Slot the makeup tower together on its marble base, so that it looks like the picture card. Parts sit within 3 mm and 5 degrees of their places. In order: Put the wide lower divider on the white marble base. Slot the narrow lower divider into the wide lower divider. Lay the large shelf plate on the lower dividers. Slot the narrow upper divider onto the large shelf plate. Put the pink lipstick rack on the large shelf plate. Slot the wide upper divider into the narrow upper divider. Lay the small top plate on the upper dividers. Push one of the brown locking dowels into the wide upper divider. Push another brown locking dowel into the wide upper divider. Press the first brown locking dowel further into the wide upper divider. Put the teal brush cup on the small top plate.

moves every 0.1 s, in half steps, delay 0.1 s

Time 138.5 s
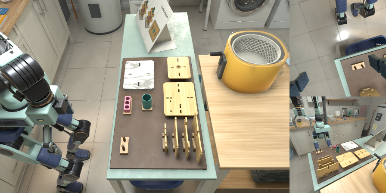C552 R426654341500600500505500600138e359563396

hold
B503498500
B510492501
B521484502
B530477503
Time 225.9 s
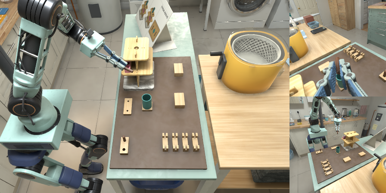C552 R465663433584538461461493408011e424576399

R482506605495474487500e477518580
R482510605495474487500e479524580
R484514605498474488500e476524576
R484512603500476490500e478524565
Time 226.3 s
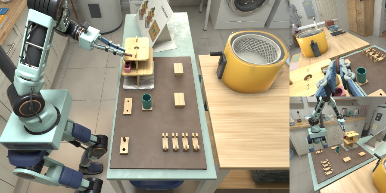C552 R461665456593528476477493403011e420582417

R482512603503476493500e473522558
R482514603506478497500e477520547
R487516598508480500500
R499520586511482502500
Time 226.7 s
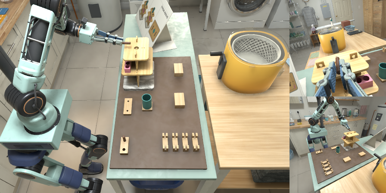C552 R458668478596525491492496400011e416587429

R512520561509486502500
R524520528
R525514505
R516508499
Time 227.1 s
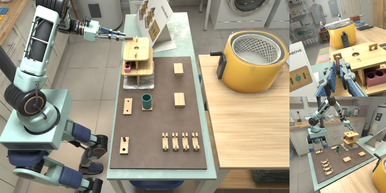C552 R461672487596526498498500400011e417590432

hold
hold
R506504499
R510506498
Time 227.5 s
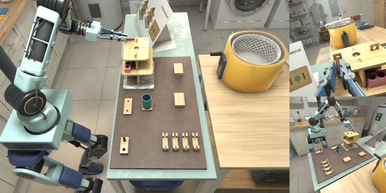C552 R463673486596527498498500400011e418591431

R507504496
R502502498
hold
hold
hold
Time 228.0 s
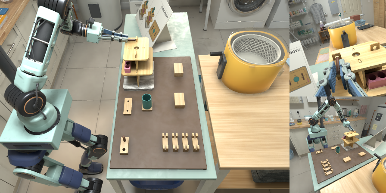C552 R464673486596527498498500400011e418591431

R502500502
R505500503
R506502501
R506502499
R506500499
